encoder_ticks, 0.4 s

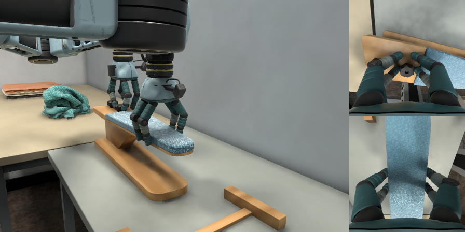R joints 87 11 -92 85 -93 87 62, 453 29 911, 0 0 -100, -98 -22 0, 62, tips 19 -38 131, 19 40 131, -19 43 131, -19 -43 131. L joints 50 65 -47 118 -102 102 -22, 419 283 930, 0 0 -100, 38 -92 0, 14, tips 18 14 131, 19 -16 131, -19 -24 131, -19 24 131. Torso joints 677. Base. Camera 269 -561 1115, 34 91 -25, 94 -34 1
3039,2168,998,3021,991,3035,2757,62,19,-38,131,19,40,131,-19,43,131,-19,-43,131,2620,2786,1508,3387,891,3206,1799,14,18,14,131,19,-16,131,-19,-24,131,-19,24,131,677,0,0,2048

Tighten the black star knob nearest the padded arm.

3039,2169,998,3021,991,3035,2755,48,19,-18,127,19,3,122,-19,3,122,-19,-2,120,2621,2786,1507,3387,890,3206,1800,0,18,5,131,19,-8,131,-19,-23,131,-19,24,132,677,0,0,2048
